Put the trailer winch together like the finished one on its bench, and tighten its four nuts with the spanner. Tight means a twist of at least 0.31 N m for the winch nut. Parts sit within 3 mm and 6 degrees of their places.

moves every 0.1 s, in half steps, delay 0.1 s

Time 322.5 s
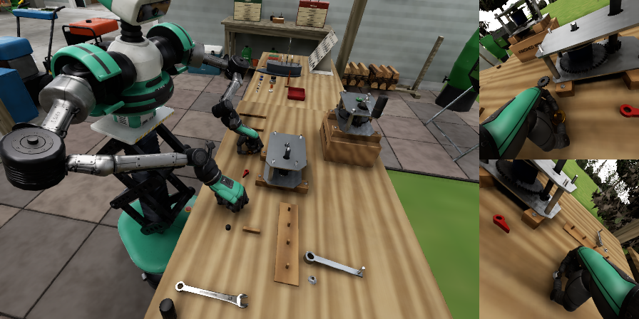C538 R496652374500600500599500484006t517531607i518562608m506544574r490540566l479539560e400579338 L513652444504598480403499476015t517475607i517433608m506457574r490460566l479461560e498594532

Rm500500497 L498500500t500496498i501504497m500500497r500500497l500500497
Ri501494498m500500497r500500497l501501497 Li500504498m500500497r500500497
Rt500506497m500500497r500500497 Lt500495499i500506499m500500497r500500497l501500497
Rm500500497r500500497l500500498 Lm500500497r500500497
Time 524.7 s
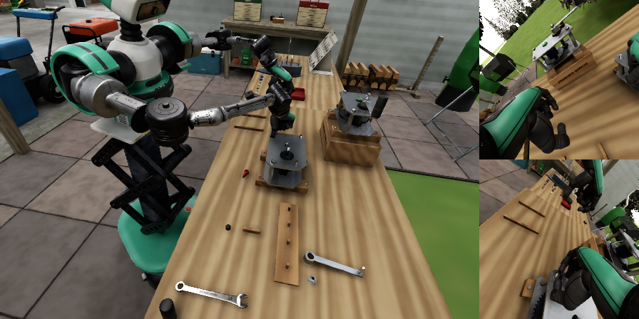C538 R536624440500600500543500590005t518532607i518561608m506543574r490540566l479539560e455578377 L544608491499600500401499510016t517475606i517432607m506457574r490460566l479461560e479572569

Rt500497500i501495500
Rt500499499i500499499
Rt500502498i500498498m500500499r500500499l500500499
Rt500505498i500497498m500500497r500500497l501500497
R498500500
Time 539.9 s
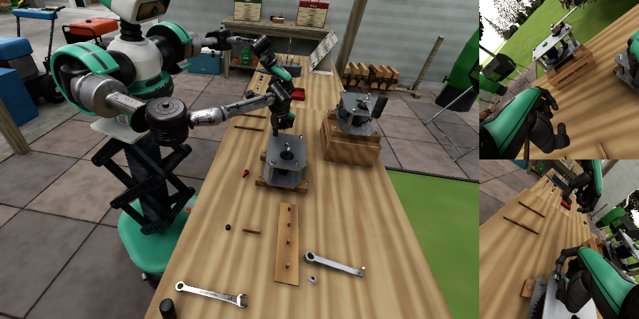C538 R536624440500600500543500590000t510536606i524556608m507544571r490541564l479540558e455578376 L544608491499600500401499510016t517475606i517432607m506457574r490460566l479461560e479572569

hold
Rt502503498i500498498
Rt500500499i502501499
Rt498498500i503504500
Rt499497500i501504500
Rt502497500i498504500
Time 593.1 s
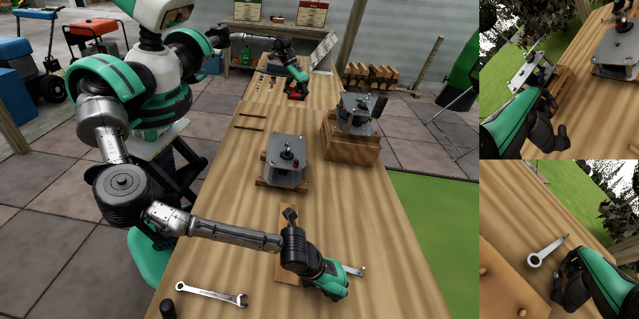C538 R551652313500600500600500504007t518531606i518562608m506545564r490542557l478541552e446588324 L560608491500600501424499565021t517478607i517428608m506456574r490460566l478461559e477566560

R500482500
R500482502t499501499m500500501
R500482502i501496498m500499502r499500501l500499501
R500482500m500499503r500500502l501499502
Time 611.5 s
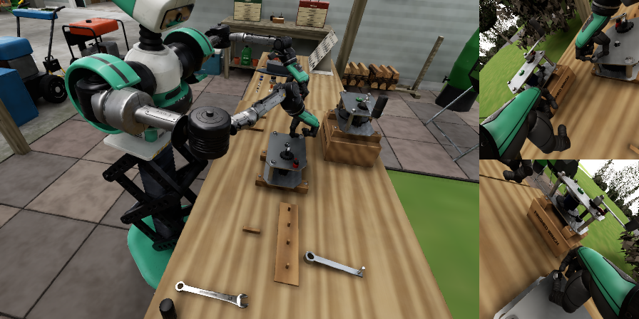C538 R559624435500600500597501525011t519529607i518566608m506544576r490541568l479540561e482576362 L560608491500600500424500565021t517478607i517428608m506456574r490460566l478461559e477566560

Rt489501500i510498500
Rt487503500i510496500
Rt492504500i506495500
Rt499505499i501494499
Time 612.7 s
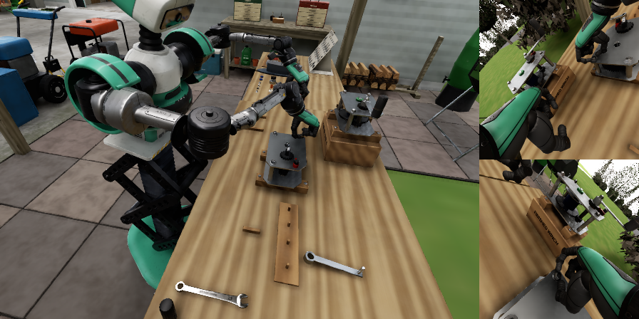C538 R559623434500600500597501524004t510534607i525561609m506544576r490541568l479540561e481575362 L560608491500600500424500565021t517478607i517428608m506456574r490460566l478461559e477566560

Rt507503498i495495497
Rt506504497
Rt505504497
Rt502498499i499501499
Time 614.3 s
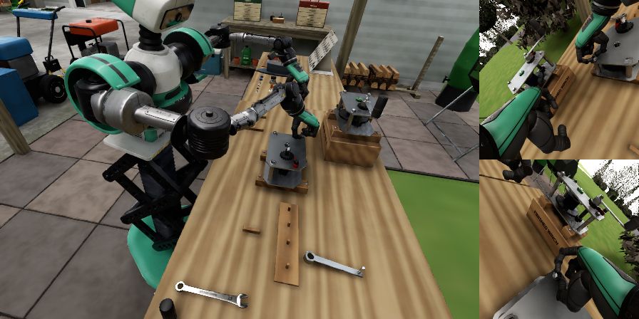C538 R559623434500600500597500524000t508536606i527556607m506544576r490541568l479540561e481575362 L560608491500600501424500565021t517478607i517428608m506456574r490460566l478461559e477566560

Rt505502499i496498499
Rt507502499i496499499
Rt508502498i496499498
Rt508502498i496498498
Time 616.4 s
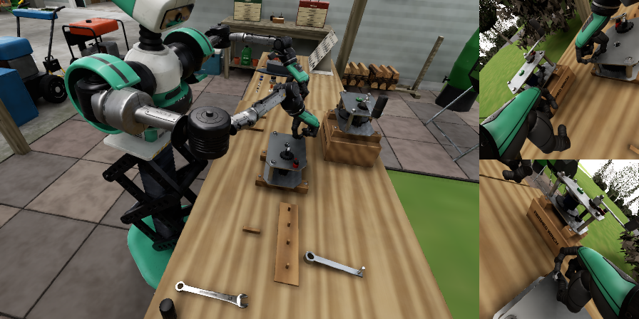C538 R559624435500600500597500524002t508535607i527559608m506544576r490541568l479540561e481576362 L560608491500600500424500565021t517478607i517428608m506456574r490460566l478461559e477566560

Rt508503498i495496497
Rt508503498i495496497
Rt508503497i496495497
hold
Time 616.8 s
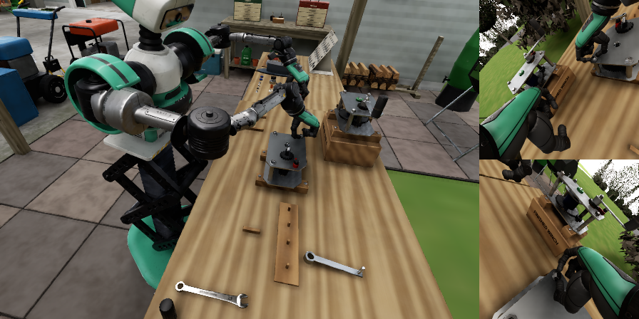C538 R559624434500600500597501524005t514533608i520562608m506544576r490541568l479540561e481576362 L560608490500600501424500565021t517478607i517428608m506456574r490460566l478461559e477566560

Rt504504497
Rt502498499i499502499
Rt502497499i499504499
Rt500497500i500505500
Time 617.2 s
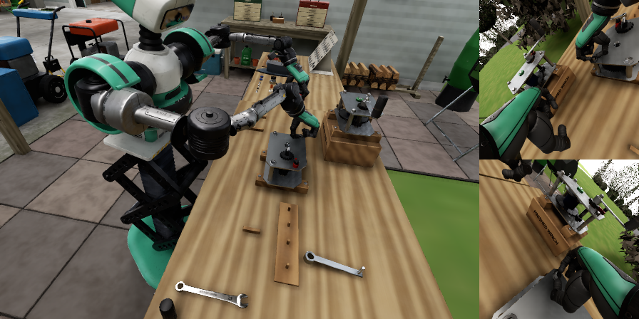C538 R559624434500600500597501524006t518531607i518562608m506544576r490541568l479540561e481576362 L560608490500600501424499565021t517478607i517428608m506456574r490460566l478461559e477566560

Rt495498500i504503500
Rt490500500i509499500
Rt488502500i511496500
Rt491504500i507495500
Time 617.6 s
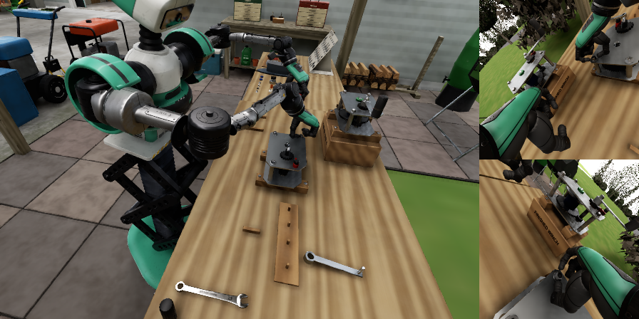C538 R559624435500600500597501525011t513529606i523566607m506544576r490541568l479540561e481576362 L560608491500600500424500565021t517478607i517428608m506456574r490460566l478461559e477566560

Rt497505500i502494500
Rt503507499i498493499
Rt505507499i496493498
Rt505504499
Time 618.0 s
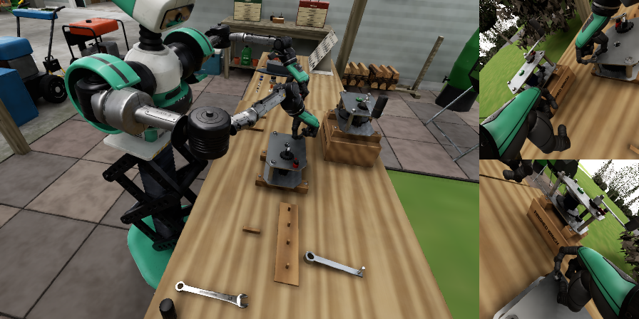C538 R559624435500600500597501524002t506534606i529559607m506544576r490541568l479540561e481576362 L560608491500600500424500565021t517478607i517428608m506456574r490460566l478461559e477566560

Ri496496498
Rt505503498i495496497
Rt506503498i495496497
Rt507503498i495496497
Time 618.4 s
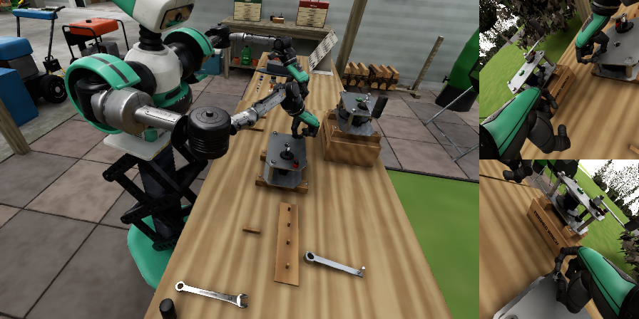C538 R559623435500600500597500525003t508534607i527559608m506544576r490541568l479540561e481576362 L560608491500600500424500565021t517478607i517428608m506456574r490460566l478461559e477566560

Rt508503498i495496497
Rt507503498i495495497
Rt506504497
hold
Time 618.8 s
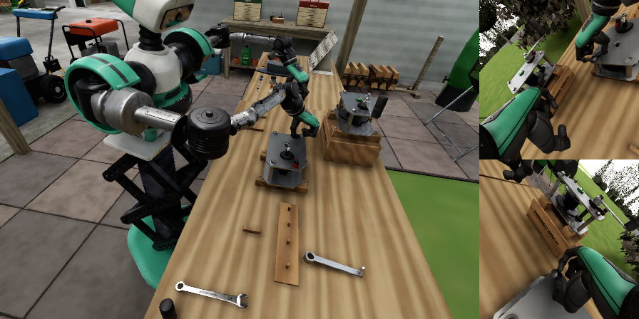C538 R559624434500600500597501524006t516532608i519562608m506544576r490541568l479540561e481576362 L560608491500600500424500565021t517478607i517428608m506456574r490460566l478461559e477566560

Rt502499499i499500499
Rt502498499i499504499
Rt501497499
Rt497498500i502504500
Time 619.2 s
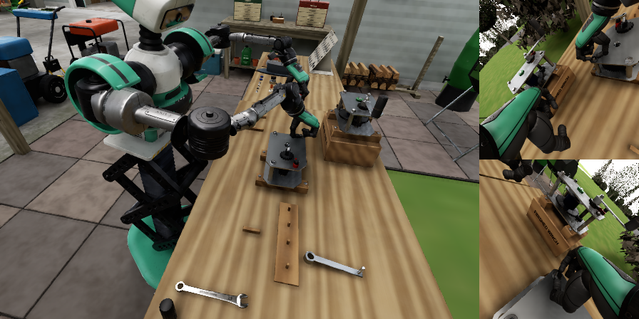C538 R559624434500600500597501525007t519531607i518562607m506544576r490541568l479540561e481576362 L560608491500600501424500565021t517478607i517428608m506456574r490460566l478461559e477566560

Rt491499500i507500500
Rt488502500i511497500
Rt489503500i510496500
Rt495504500i504495500
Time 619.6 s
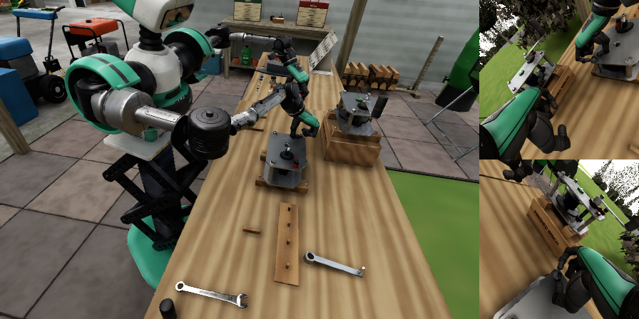C538 R559624435500600500597501524009t509530606i527564607m506544576r490541568l479540561e481576362 L560608491500600500424500565021t517478607i517428608m506456574r490460566l478461559e477566560

Rt501506500i499494499
Rt505507499i496492498
Rt505505499i496494498
Rt504503499
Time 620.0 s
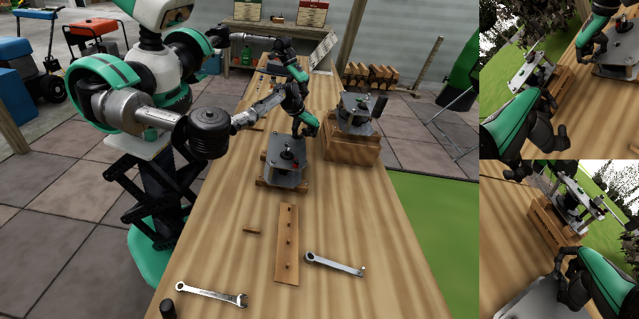C538 R559624435500600500597501524001t507535607i528557607m506544576r490541568l479540561e481576362 L560608491500600500424500565021t517478607i517428608m506456574r490460566l478461559e477566560

Rt505503499i497498499
Rt506502499i497498499
Rt507502498i496498498
Rt507502498i495498498
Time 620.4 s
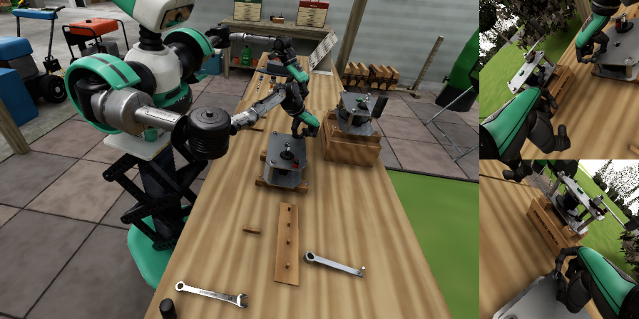C538 R559624434500600500597501524002t510534607i525558607m506544576r490541568l479540561e481575362 L560608491500600501424500565021t517478607i517428608m506456574r490460566l478461559e477566560

Rt508503497i495498498
Rt507503497i496497498
Rt505503497
Rt502498499i498501500
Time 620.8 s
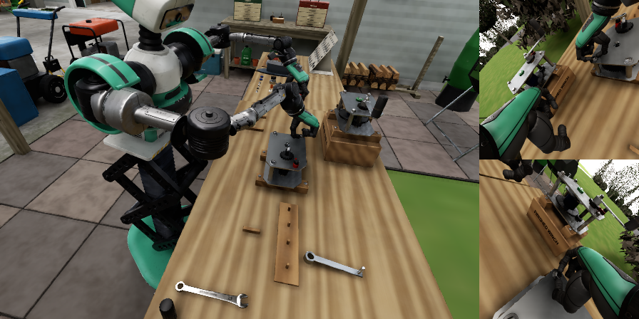C538 R559624434499600500597501524004t516533607i520560607m506544576r490541568l479540561e481576362 L560608491500600501424500565021t517478607i517428608m506456574r490460566l478461559e477566560

Rt502497499i499504500
Rt502496500i499507501
Rt499497500i501505501
Rt494499500i506502500
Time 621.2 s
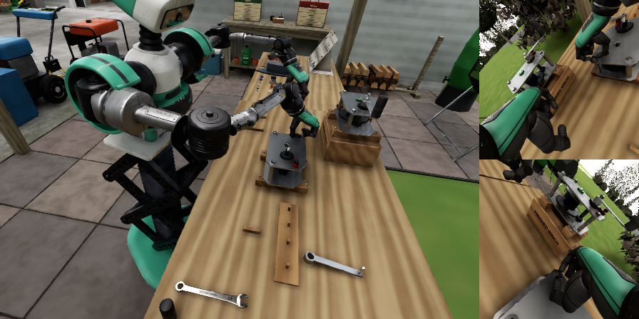C538 R559624435500600500597501525009t519530606i518563607m506544576r490541568l479540561e481576362 L560608491500600500424500565021t517478607i517428608m506456574r490460566l478461559e477566560

Rt489501500i510498500
Rt487503500i510496500
Rt492504500i506495500
Rt499505499i501494499
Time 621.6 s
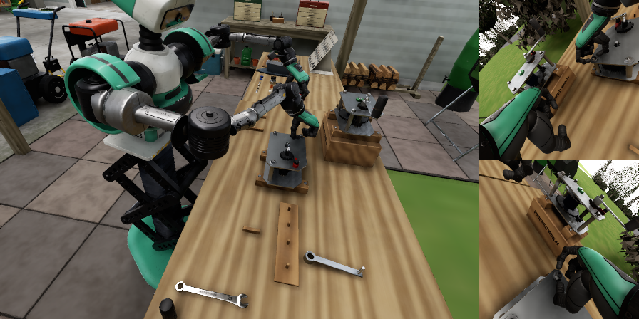C538 R559624435500600500597501524009t508530607i528564608m506544576r490541568l479540561e481576362 L560608491500600500424500565021t517478607i517428608m506456574r490460566l478461559e477566560

Rt504507499i497493498
Rt505507499i496493498
Rt504504500
Rt503501500i497498499
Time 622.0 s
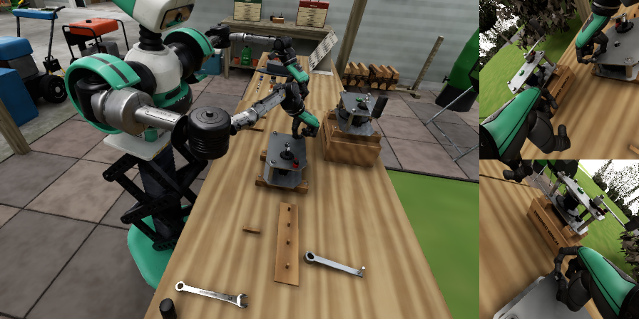C538 R559624435500600500597500524000t509537606i527556606m506544576r490541568l479540561e481576362 L560608491500600500424500565021t517478607i517428608m506456574r490460566l478461559e477566560

Rt504500499i496499499
Rt505500499i496499499
Rt506500499i496499498
Rt506501499i496498498
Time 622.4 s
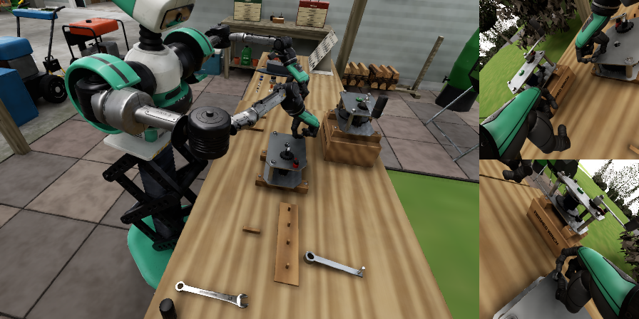C538 R559624435500600500597501524000t511536606i524558607m506544576r490541568l479540561e481576362 L560608491500600500424500565021t517478607i517428608m506456574r490460566l478461559e477566560

Rt507501499i496498499
hold
Rt504502499
Rt502496500i498504500
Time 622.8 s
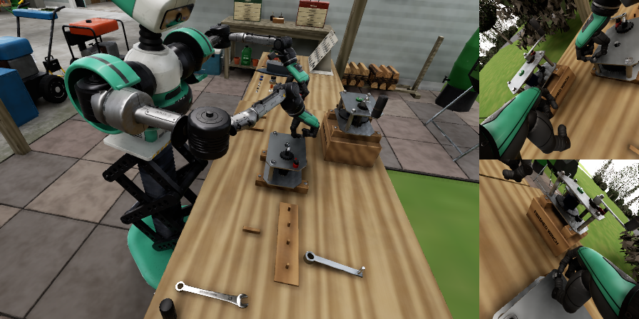C538 R559624434500600500597501524002t517534606i519559607m506544576r490541568l479540561e481576362 L560608491500600501424500565021t517478607i517428608m506456574r490460566l478461559e477566560

Rt502495500i498507500
Rt501495500
R500500500t496497500i504503500
Rt490500500i508499500
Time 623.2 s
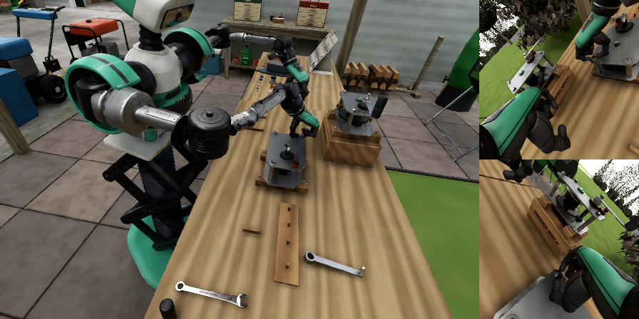C538 R559624435500600500597501525010t519529606i518565607m506544576r490541568l479540561e481576362 L560608491500600500424500565021t517478607i517428608m506456574r490460566l478461559e477566560

Rt487502500i511496500
Rt490504500i508495500
Rt496504500i503495500
Rt502506500i499494499
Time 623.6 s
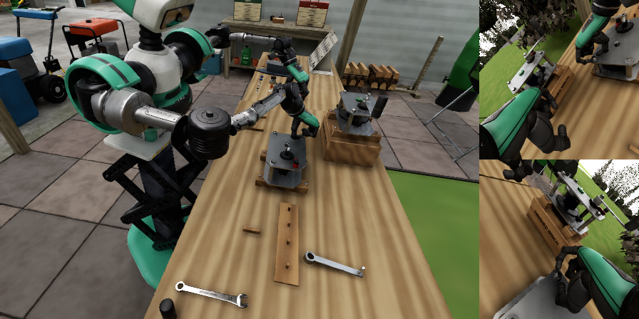C538 R559624435500600500597501525007t506531606i529562607m506544576r490541568l479540561e481576362 L560608491500600500424500565021t517478607i517428608m506456574r490460566l478461559e477566560

Rt505507499i496493498
Rt505505499
Ri496496498
Rt505503499
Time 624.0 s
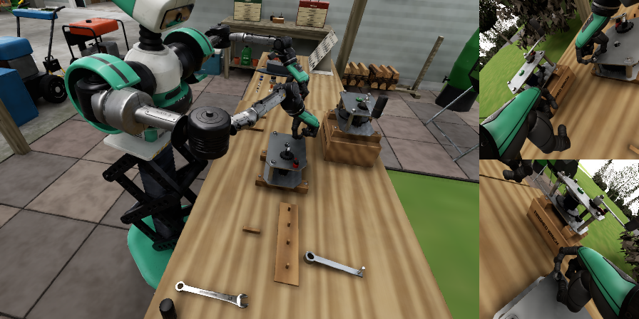C538 R559624435500600500597500524001t507535607i529558608m506544576r490541568l479540561e481576362 L560608491500600500424500565021t517478607i517428608m506456574r490460566l478461559e477566560

Rt506503498i495496497
Rt507503498i495497497
Rt508503498i494496497
Rt507503497i495497498
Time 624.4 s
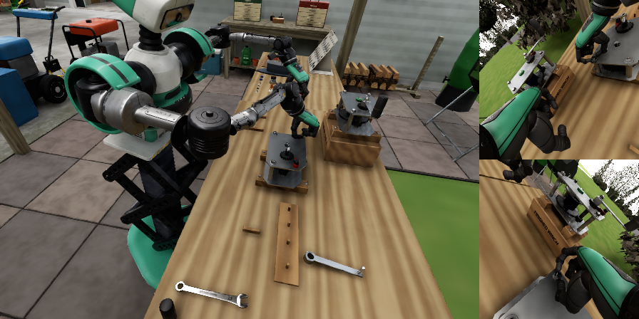C538 R559624434500600499597501524003t511534607i524559607m506544576r490541568l479540561e481576362 L560608491500600500424500565021t517478607i517428608m506456574r490460566l478461559e477566560

Rt507503498
Rt506504498i498497499
Rt504498499i499502500
Rt503497499i499505501
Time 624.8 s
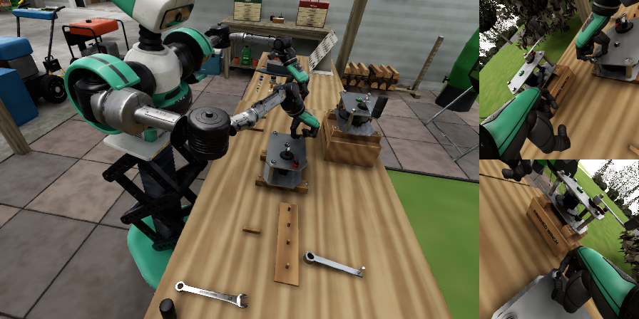C538 R559624434500600499597501524004t517533607i519559607m506544576r490541568l479540561e481576362 L560608490500600501424500565021t517478607i517428608m506456574r490460566l478461559e477566560

Rt502496500i499507501
Rt498497500i502505501
Rt492499500i506501500
Rt488502500i510497500
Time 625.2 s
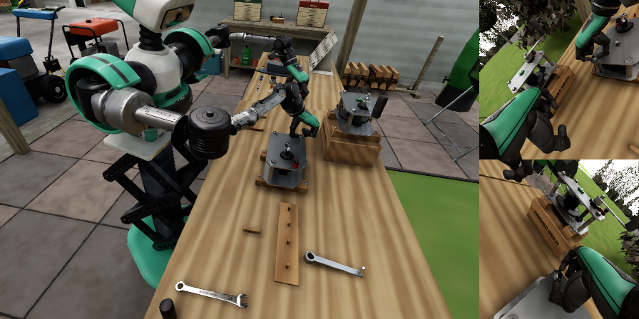C538 R559624435500600500597501525012t518528607i519566608m506544576r490541568l479540561e482576362 L560608491500600500424500565021t517478607i517428608m506456574r490460566l478461559e477566560

Rt488503500i510496500
Rt493504500i505495500
Rt500505500i500494499
Rt504507499i496493498
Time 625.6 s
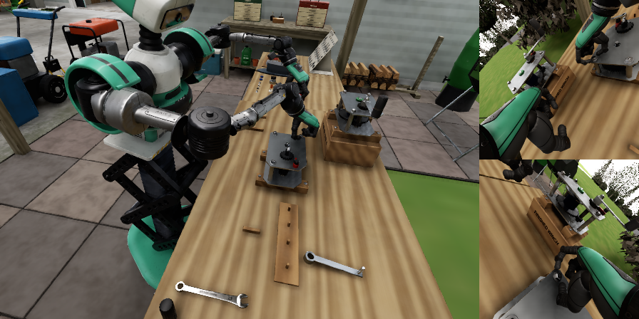C538 R559624435500600500597501524006t505532607i530561608m506544576r490541568l479540561e481576362 L560608491500600500424500565021t517478607i517428608m506456574r490460566l478461559e477566560

Rt505507499i496493498
Rt505504499i497496498
hold
Rt506503498i495496497
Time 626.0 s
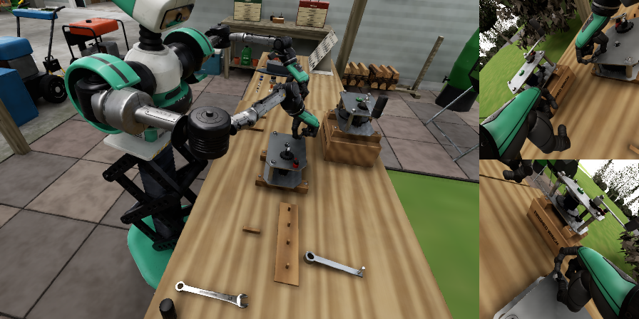C538 R559624435500600500597500525001t508535607i528559608m506544576r490541568l479540561e481576362 L560608491500600500424500565021t517478607i517428608m506456574r490460566l478461559e477566560

Rt507502498i495497497
Rt507503498i494496497
Rt508503497i495496497
Rt507503498i496498499
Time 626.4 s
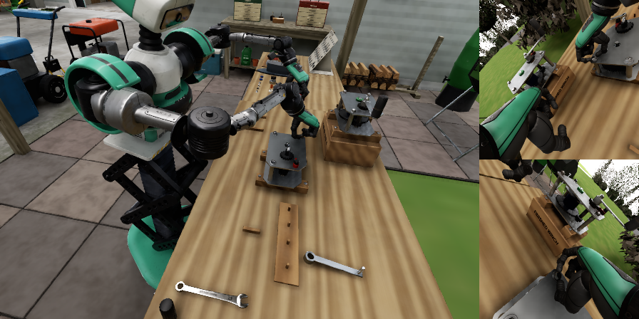C538 R559624434500600499597501524003t512534607i523559607m506544576r490541568l479540561e481576362 L560608491500600501424500565021t517478607i517428608m506456574r490460566l478461559e477566560

Rt507503498
R499500504
Rt502498499i499504501
Rt502496499i499507501
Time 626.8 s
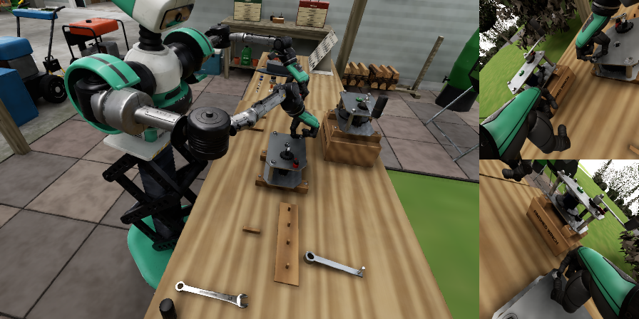C538 R559624434500600500597501524004t518532607i519559607m506544576r490541568l479540561e481576362 L560608490500600501424500565021t517478607i517428608m506456574r490460566l478461559e477566560

Rt500496499
Rt495498500i504503500
Rt489501500i509499499
Rt487503500i511496499
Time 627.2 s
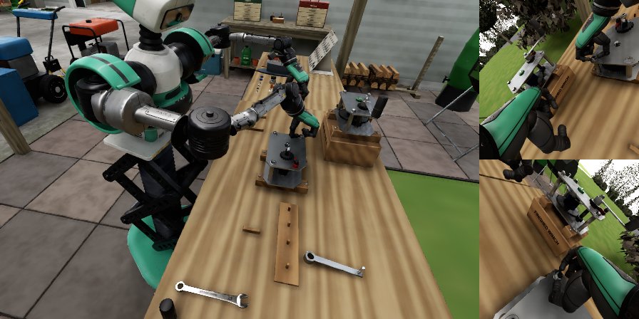C538 R559624435500600500597501525011t518528606i519566608m506544576r490541568l479540561e481576362 L560608491500600500424500565021t517478607i517428608m506456574r490460566l478461559e477566560

Rt491503500i507495500
Rt497504500i502495500
Rt503506499i498494499
Rt505508499i496493498
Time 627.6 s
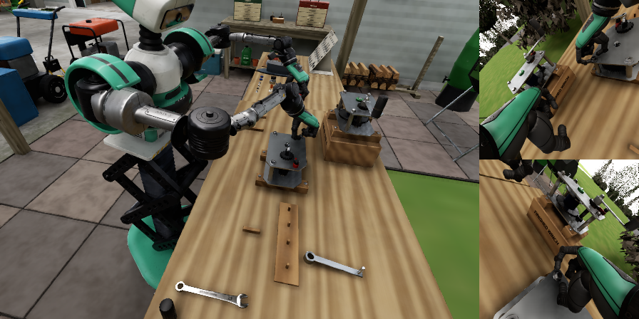C538 R559624435500600500597501524004t505533606i529560607m506544576r490541568l479540561e481576362 L560608491500600500424500565021t517478607i517428608m506456574r490460566l478461559e477566560

Rt505505500
Rt505503499i496496498
Rt506502498
Rt506502498i495496497
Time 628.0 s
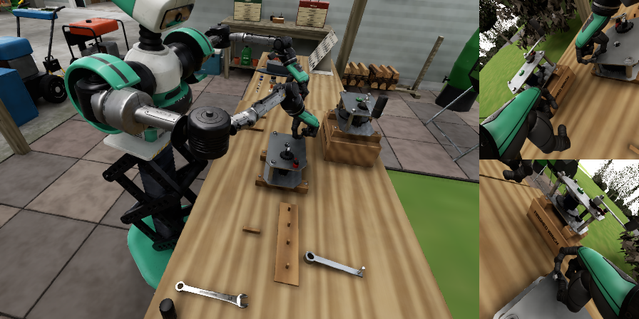C538 R559624435500600500597500524002t508535607i527559608m506544576r490541568l479540561e481576362 L560608491500600500424500565021t517478607i517428608m506456574r490460566l478461559e477566560

Rt507503498i495496497
Rt507503498i494497498
Rt507503498
Rt506503498i497497499
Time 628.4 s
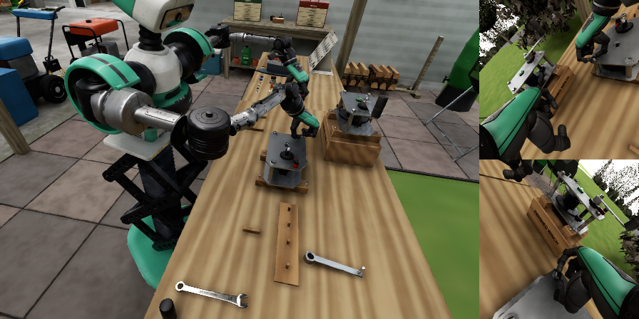C538 R559624434500600500597501524003t513533607i522559607m506544576r490541568l479540561e481576362 L560608490500600501424500565021t517478607i517428608m506456574r490460566l478461559e477566560

Rt505503498
Rt503498499i499503500
Rt502496499i498506500
Ri499507500
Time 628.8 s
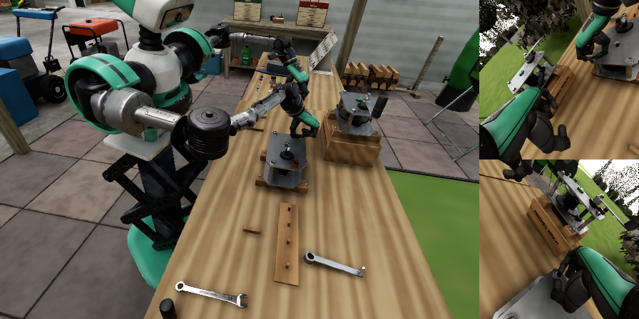C538 R559624434500600500597501525006t519532606i519561607m506544576r490541568l479540561e481576362 L560608491500600501424500565021t517478607i517428608m506456574r490460566l478461559e477566560

Rt497498500i502504500
Rt492500500i508500500
Rt488502500i511497500
Rt488502500i509496500
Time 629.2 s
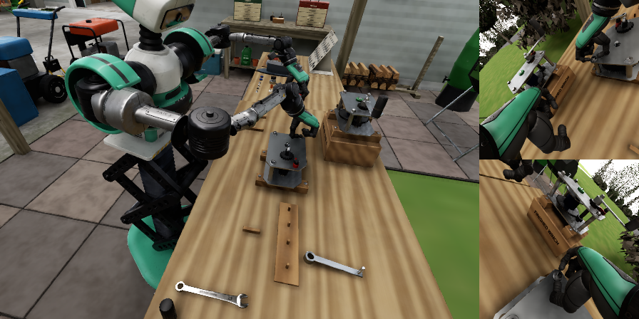C538 R559624435500600500597501524010t513529606i523565607m506544576r490541568l479540561e481576362 L560608491500600500424500565021t517478607i517428608m506456574r490460566l478461559e477566560

Rt494504500i503495500
Rt501506500i499494499
Rt505507499i496492498
Rt506505499
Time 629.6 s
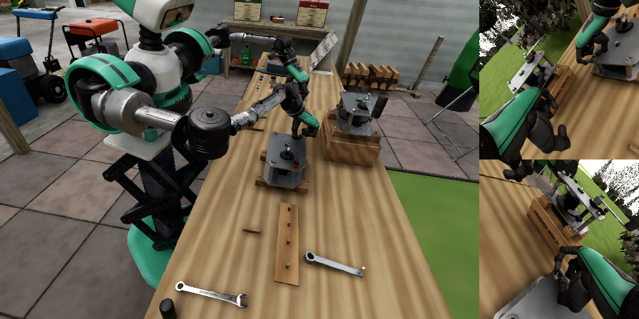C538 R559624435500600500597501524002t507535606i528559607m506544576r490541568l479540561e481576362 L560608491500600500424500565021t517478607i517428608m506456574r490460566l478461559e477566560

hold
Rt505503499i497498499
Rt505502499i496498499
Rt506502498i495498498
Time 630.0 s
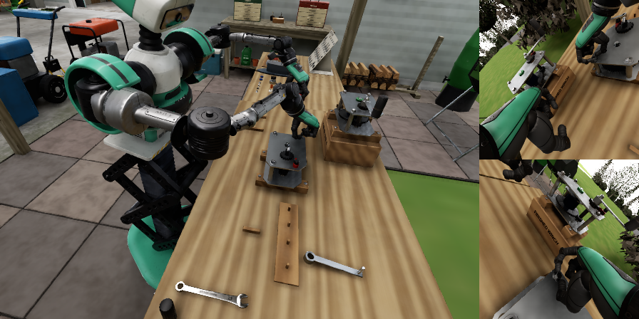C538 R559624434500600500597500524001t509535607i527557607m506544576r490541568l479540561e481576362 L560608491500600501424500565021t517478607i517428608m506456574r490460566l478461559e477566560

Rt507502498i495498498
Rt507503498i495498498
Rt506503497
Rt505503497
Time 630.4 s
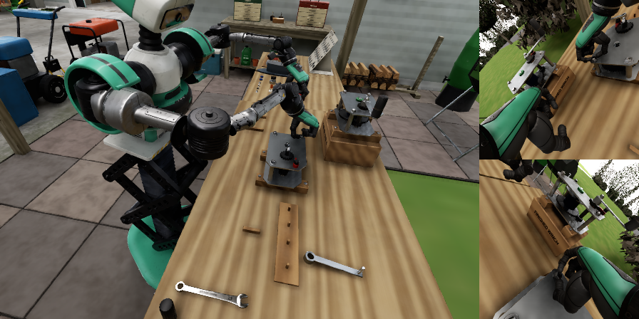C538 R559624434500600500597501525004t515533607i520560607m506544576r490541568l479540561e481576362 L560608491500600501424500565021t517478607i517428608m506456574r490460566l478461559e477566560

Rt503498499i499502500
Rt502497500i499505501
Rt502496500i499506501
Rt499497500i501505500
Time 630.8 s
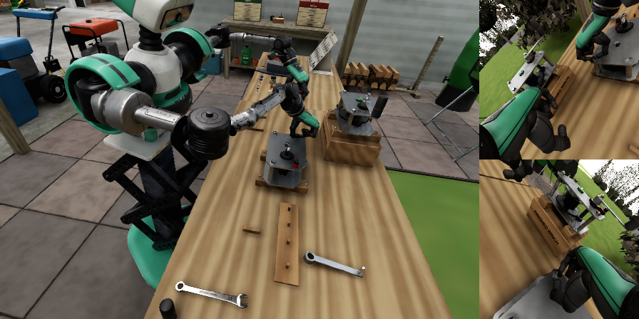C538 R559624435500600500597501525008t519531607i518563608m506544576r490541568l479540561e481576362 L560608491500600500424500565021t517478607i517428608m506456574r490460566l478461559e477566560

Rt493499500i505502500
Rt489501500i510498500
Rt487503500i510496500
R500500500t492503500i506495500
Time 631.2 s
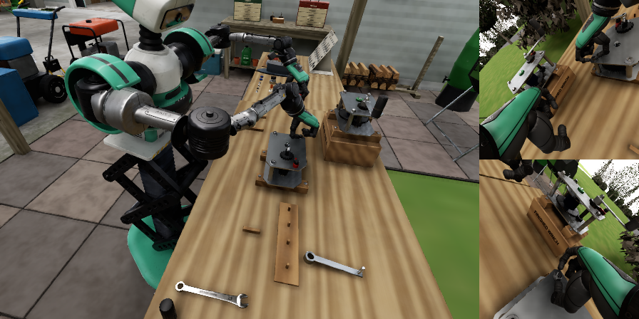C538 R559624435500600500597501524011t513529607i524566608m506544576r490541568l479540561e481576362 L560608491500600500424500565021t517478607i517428608m506456574r490460566l478461559e477566560

Rt499505499i501494499
Rt504507499i497493498
Rt505507499i496493498
Rt504504500
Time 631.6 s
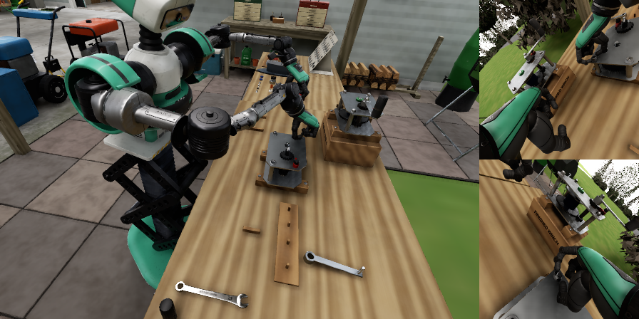C538 R559624435500600500597501524001t507535606i528557607m506544576r490541568l479540561e481576362 L560608491500600500424500565021t517478607i517428608m506456574r490460566l478461559e477566560

Rt504503499i497498499
Rt505502498i496498498
Rt506502498i495498498
Rt507502498i495498498
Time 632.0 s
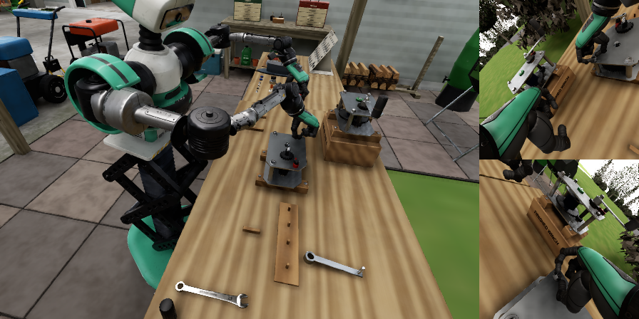C538 R559624435500600500597501525002t509534607i525558607m506544576r490541568l479540561e481576362 L560608491500600500424500565021t517478607i517428608m506456574r490460566l478461559e477566560

Rt508502498i496498498
Rt507503498i496497498
Rt505503497
Rt504503498
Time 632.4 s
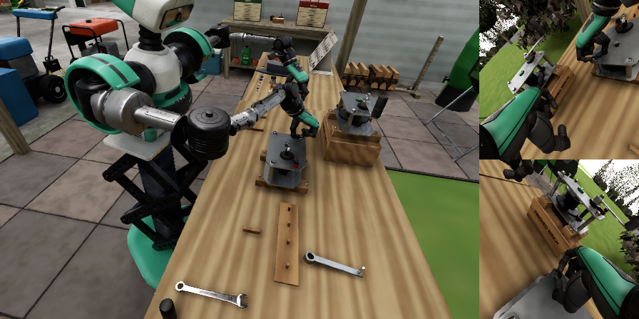C538 R559624434500600500597501524004t516533607i520560607m506544576r490541568l479540561e481576362 L560608491500600501424500565021t517478607i517428608m506456574r490460566l478461559e477566560

Rt502498499i499503500
Rt502496499i499506500
Rt500496500i499506501
Rt496498500i503504500
